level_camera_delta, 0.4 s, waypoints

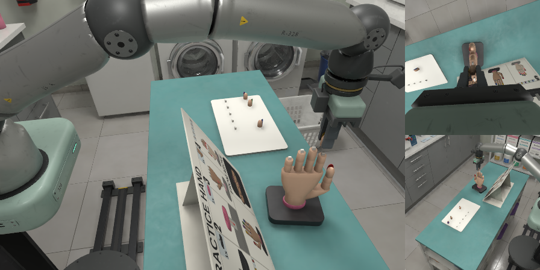R 241 382 433, 0 100 0, -7 0 -100, 16. Base. Camera 623, -3 64 77, 100 5 0

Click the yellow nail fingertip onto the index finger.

R500507499500500500484 B500500500
